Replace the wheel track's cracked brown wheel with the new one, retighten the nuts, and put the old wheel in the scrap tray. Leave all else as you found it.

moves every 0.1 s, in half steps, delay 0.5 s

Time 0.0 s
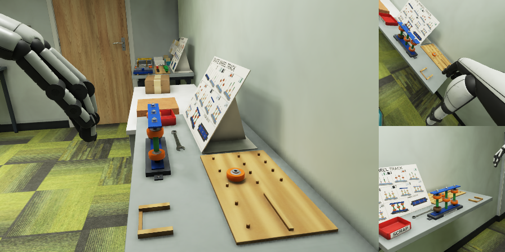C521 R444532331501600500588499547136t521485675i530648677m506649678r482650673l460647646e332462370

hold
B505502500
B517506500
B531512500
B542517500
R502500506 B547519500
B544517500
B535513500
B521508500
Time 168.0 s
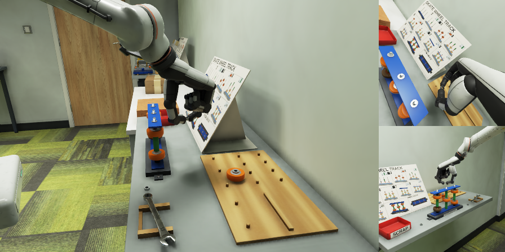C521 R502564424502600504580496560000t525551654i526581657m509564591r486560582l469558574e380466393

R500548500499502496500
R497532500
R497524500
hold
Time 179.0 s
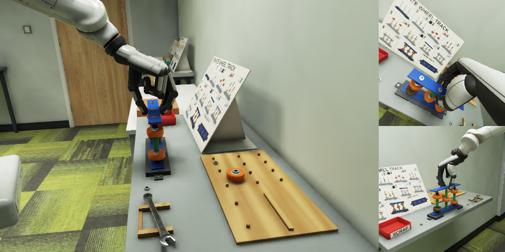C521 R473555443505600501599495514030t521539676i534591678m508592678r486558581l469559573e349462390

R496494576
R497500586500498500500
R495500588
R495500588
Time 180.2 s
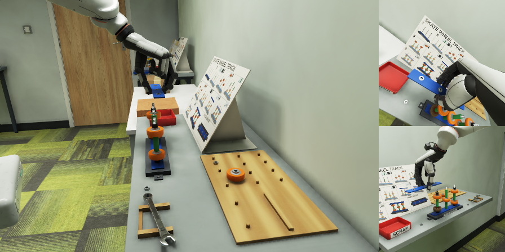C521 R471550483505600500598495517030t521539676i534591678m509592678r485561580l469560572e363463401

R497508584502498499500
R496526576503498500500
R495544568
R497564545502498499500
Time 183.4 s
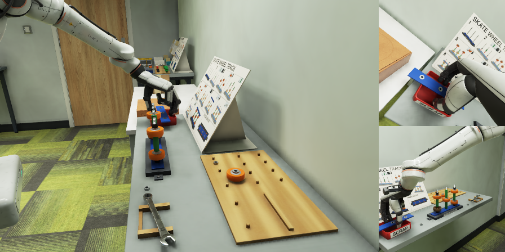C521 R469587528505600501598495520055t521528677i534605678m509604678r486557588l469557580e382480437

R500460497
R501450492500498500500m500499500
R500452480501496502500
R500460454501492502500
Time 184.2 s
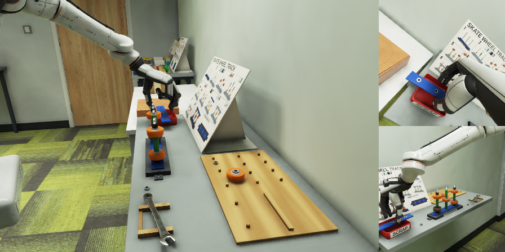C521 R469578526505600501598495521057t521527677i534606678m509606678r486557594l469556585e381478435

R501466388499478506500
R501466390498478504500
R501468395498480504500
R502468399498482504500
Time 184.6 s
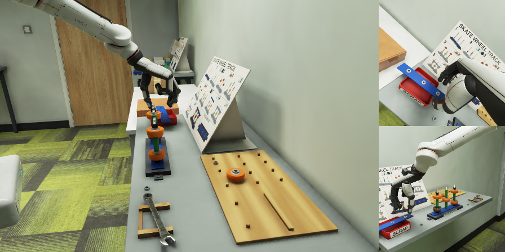C521 R469571510504600501594496533057t521528677i534606678m509605678r486557594l469556585e377471422

R502470402498480504500
R502476418498482504500
R499488437498488504500
R500508462498494504500
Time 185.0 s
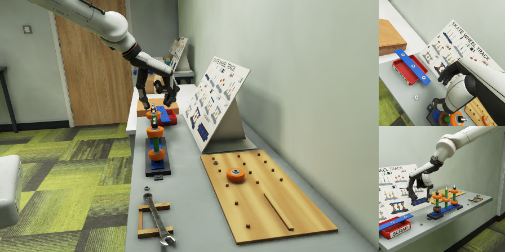C521 R470564486502600501587498549057t521527677i534606678m509605678r486557594l469556585e368464405

R501526482498498504500
R499536493
R498534497
R499520498
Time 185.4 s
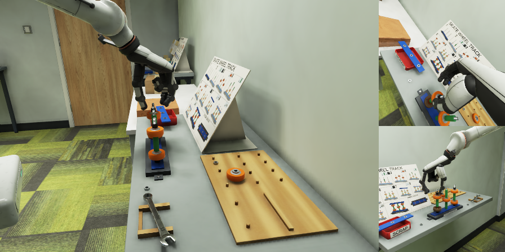C521 R470558465500600500579500561057t521527677i534606678m509605678r486557594l469556585e360462396

hold
R499500498
hold
hold
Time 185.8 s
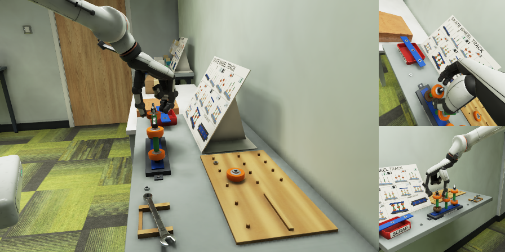C521 R470564463498600499579502562057t521527677i534606678m509605678r486557594l469556585e361462396

hold
Rt500505500i500494500m500495500
Rt500506500
Rt500505500i500493500m500495500
Rt500505500i500493500m500495500
Rt500499500i500493500m500495500
Ri500497500m500495500
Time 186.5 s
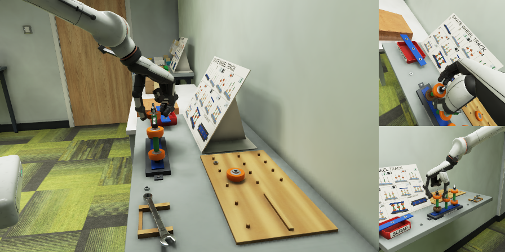C521 R470566462498600499579502562057t521527677i534606678m509605678r486557594l469556585e362463397

Ri499499499m500495499
Rm500494499
Rt501508499i499495499m500498499l501500499
R499498498t501513498i499492499m500497499r500500496l501500496
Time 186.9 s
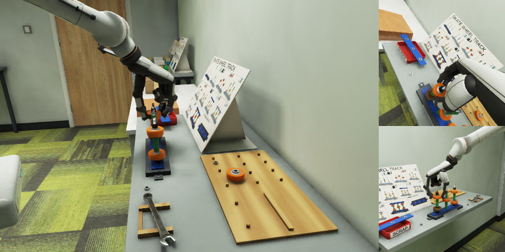C521 R470566462498600499579502562044t521533677i534597679m509599678r486557594l469556585e362463397

Rt501514497i500492498m500496498
Rr500500496l501501496
Ri499492498r500500496l501501496
Rt500512498r500500496
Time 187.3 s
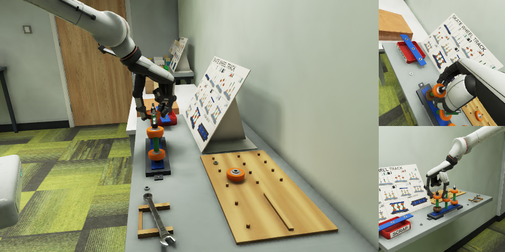C521 R470566463498600499579502562043t521530677i534595678m509594678r486557594l469556585e362463397

Rt500513498r500501496l500501497
Rm499495498r500501496l500501497
Rr500501496l500501497
R499490498t502514497m500494498r499501496l500501497
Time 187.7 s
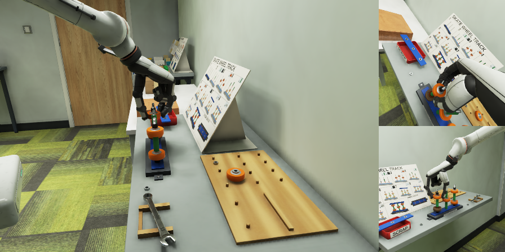C521 R470566462498600499579502562040t521532677i534594678m509594678r486557590l470556581e362463397

R499468498i499492498r499501497
R499446498r499502498l500501498
R499434498t501515497i499491498
R502434499r500502499
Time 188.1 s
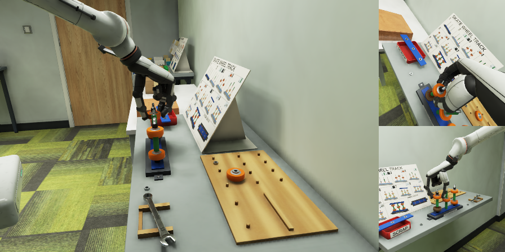C521 R470566462498600499579502562040t520532677i534594678m509594678r486557584l470558576e362463397

R502434499t502516497m499493498r500502499
R504442489
R512462470500502500500
R523484449500504500500
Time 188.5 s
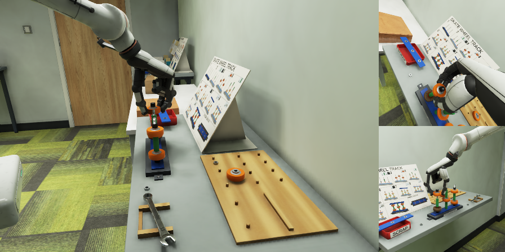C521 R470560462499600499579501562040t521533677i534594678m509594678r486559580l469559573e360462396

R535494427500506500500
R541496412498508501500
R543498405498508501500
R543500403500510500500
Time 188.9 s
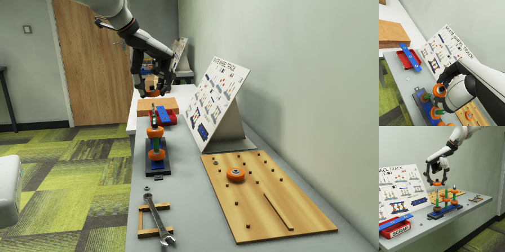C521 R470546462499600499579501562040t521533677i534594678m509594678r486561579l469559572e357462394

R543500403500510500500
R543498403499508498500
R543500405497508500500
R539502414497508500500
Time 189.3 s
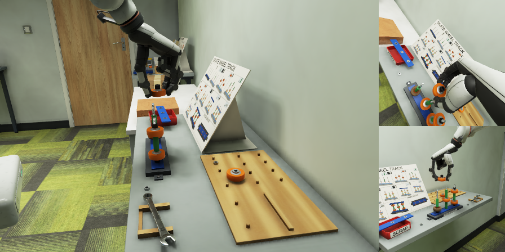C521 R477544447499600499581501558040t521533677i534594678m509594678r486561579l469559572e357462393

R532502427497508500500
R525512445499506498500
R512536473
R503562490
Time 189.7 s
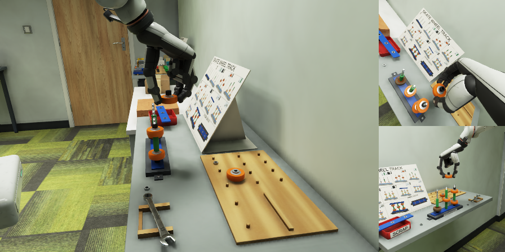C521 R487544425499600500585501553040t521533677i534594678m509594678r486561579l469559572e362462393

R499584498
R497598500
R496604501
R496602501
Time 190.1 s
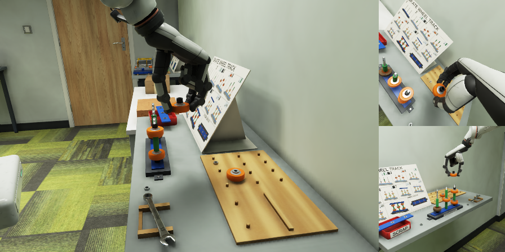C521 R495545409498600500588501548040t521533677i534594678m508594678r486561579l469559572e368463391

R496598501
R496584501
R496564501
R498544501
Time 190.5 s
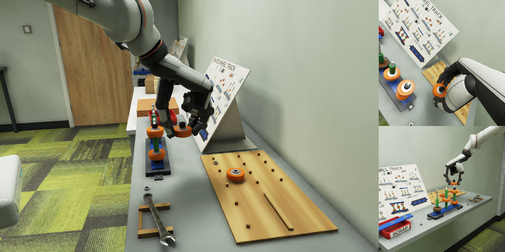C521 R496566408498600500588502548040t521533677i534594678m508594678r486561579l469559572e375465391

R498530501
R498518501
hold
hold
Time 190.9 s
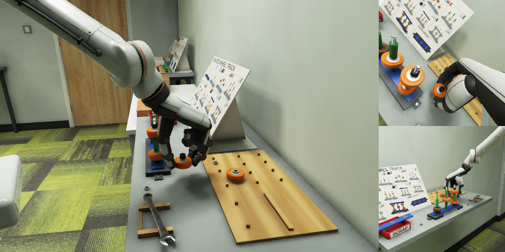C521 R496584408498600499588502548040t521533677i534594678m508594678r486561579l469559572e382467391

hold
hold
hold
R496500501
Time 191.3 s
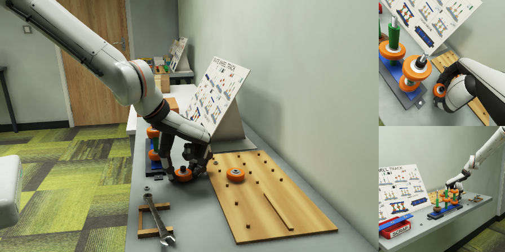C521 R496592408498600499588502548040t521533677i534594678m508594678r486561579l469559572e386468391

hold
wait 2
Rt500510499i499494499m500496499
R498498501t500502500i500499500m500499500
Rt500499500i500501500m500501500
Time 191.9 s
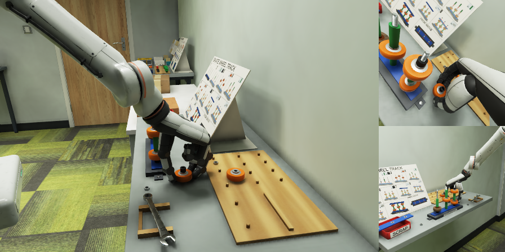C521 R496592408499600500588501548040t521533677i534594678m508594678r486561579l469559572e385468391

Rt500499500i500502500m500502500
Rt500499500i500503500m500502500
Rt501498500i500503500m500503500
Rt501496500i500509500m500507500r500498503l501498503
Rt501497500i500509500r500499505l500498505
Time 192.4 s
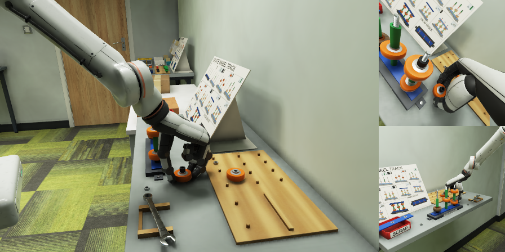C521 R495592408499600500588501548041t520531677i534594678m509594678r486561579l469559572e385468391

Rt500500499r500496507l501496506
Rt500503500i499503500r500498508l501498507
Ri499502499r500499506l501500505
R499498498i499501499r500501505l500501504
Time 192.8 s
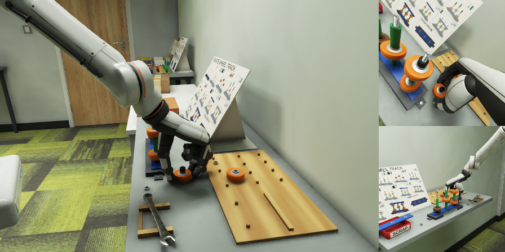C521 R495592408499600499588501548047t521529677i534597678m509598678r486561579l469559572e385468391

R499490498i500499500r500500503l500500503
R499472498i501497501r500500503
R498456501
R500450500
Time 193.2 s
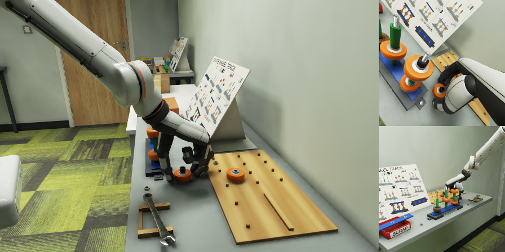C521 R495592408499600500588501548053t521529677i533606678m509603678r486557590l470555581e385468391

R500446500
R499434498
R498418501
R498400504
